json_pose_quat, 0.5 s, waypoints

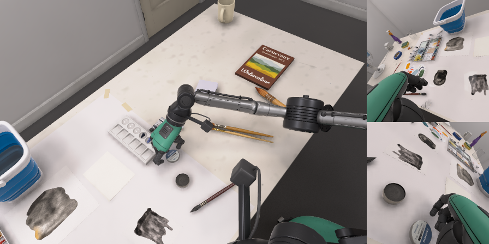R 649 -365 15, 0 1 -100, 76 65 1, 38, tips 15 10 113, 15 83 114, 6 44 74, -10 40 66, -22 39 59. L 594 -21 294, 0 0 -100, -100 0 0, 96, tips 15 12 123, 21 -106 124, 4 -106 125, -13 -107 122, -28 -104 102. Camera 560 2 737, 5 -56 -82, -100 4 -9
{"right": {"position": [0.649, -0.365, 0.015], "rotation": [0.001, -0.419, -0.908, -0.003], "gripper": 0.038, "thumb": [0.015, 0.010, 0.113], "index": [0.015, 0.083, 0.114], "middle": [0.006, 0.044, 0.074], "ring": [-0.010, 0.040, 0.066], "little": [-0.022, 0.039, 0.059]}, "left": {"position": [0.594, -0.021, 0.294], "rotation": [0.000, 0.708, -0.707, 0.000], "gripper": 0.096, "thumb": [0.015, 0.012, 0.123], "index": [0.021, -0.106, 0.124], "middle": [0.004, -0.106, 0.125], "ring": [-0.013, -0.107, 0.122], "little": [-0.028, -0.104, 0.102]}}

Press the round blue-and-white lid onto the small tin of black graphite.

{"right": {"position": [0.644, -0.368, 0.008], "rotation": [0.003, -0.419, -0.908, -0.005], "thumb": [0.014, 0.011, 0.113], "middle": [0.006, 0.044, 0.075], "little": [-0.021, 0.039, 0.059]}, "left": {"position": [0.594, -0.021, 0.295]}}
